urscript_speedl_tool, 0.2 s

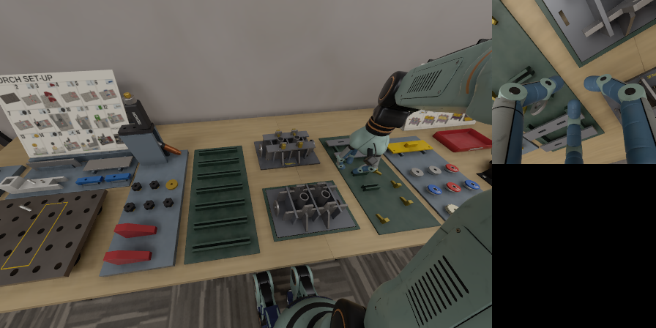R 347 424 349, 0 100 -1, -58 0 82, 30, tips 0 -23 146, 19 11 146, -20 12 146. Base. Camera 536, 0 77 64, 100 0 0

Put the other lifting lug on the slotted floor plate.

speedl(in_tool([-0.172, -0.030, 0.027, -0.01, -0.03, 0.70]), a=5)
rq_move(202)
set_thumb([0.000, 0.000, 0.000])
set_index([0.000, 0.000, 0.000])
set_middle([0.000, 0.000, 0.000])
set_base([0.000, 0.000, 0.00])
